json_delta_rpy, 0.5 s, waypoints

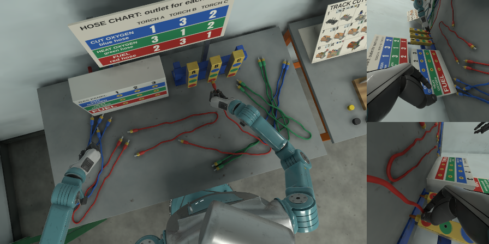R 580 -162 77, 76 -17 -63, 23 97 2, 0, tips 14 39 124, 17 52 126, 6 45 62. L 444 403 254, 56 30 -77, -47 88 0, 9, tips 15 -30 124, 15 -64 125, 6 -44 74. Base. Camera 264 85 1274, 18 -5 -98, -26 -96 0

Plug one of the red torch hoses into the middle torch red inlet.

{"right": {"position": {"x": 12.7, "y": 6.1, "z": 2.4}, "rotation": {"roll": 0.1, "pitch": 2.2, "yaw": -4.1}, "thumb": {"thumb_x": 5.7, "thumb_y": 32.3, "thumb_z": -15.8}, "index": {"index_x": 6.7, "index_y": -33.1, "index_z": -18.8}, "middle": {"middle_x": 0.0, "middle_y": 0.0, "middle_z": 0.7}}, "left": {"position": {"x": 0.5, "y": -0.1, "z": -0.4}, "thumb": {"thumb_x": 0.1, "thumb_y": -0.3, "thumb_z": -0.1}, "index": {"index_x": -0.2, "index_y": 0.2, "index_z": 0.0}, "middle": {"middle_x": -0.2, "middle_y": 0.1, "middle_z": 0.3}}, "base": {"forward": 0.0, "left": -0.1, "turn_left": 0.0}}
